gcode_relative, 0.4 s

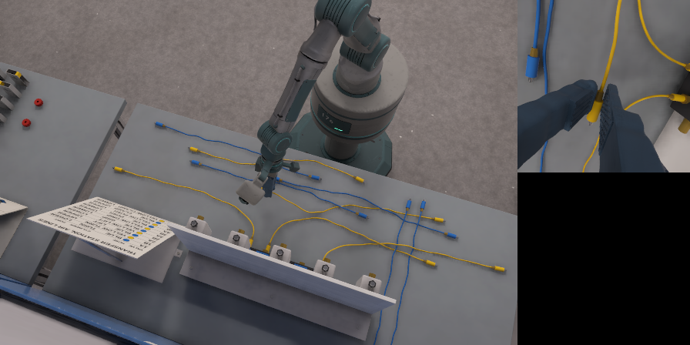R 584 9 72, 32 10 -94, 90 29 34, 10. Base. Camera 946 328 1437, -27 -26 -93, -60 80 -5

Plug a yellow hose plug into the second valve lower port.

G91 G1 X1.4 Y12.2 Z1.4 A-0.5 B0.9 C5.8 S5.0
